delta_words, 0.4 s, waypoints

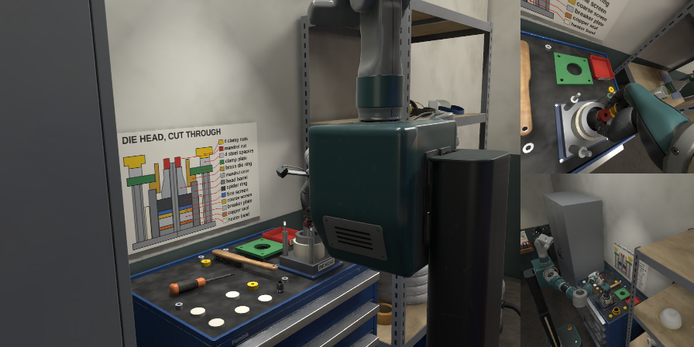R 132 352 1221, 0 100 -1, -8 1 100, 18, tips 19 25 124, 15 70 125, 7 45 65, -10 43 56, -22 42 52. Base. Camera 496, -1 16 99, 100 4 0

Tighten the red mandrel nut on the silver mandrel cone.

R right 0 tipaway 1 ccw 44 open 3t496497500i500501500m499499509r500498509l500499506 B500500500
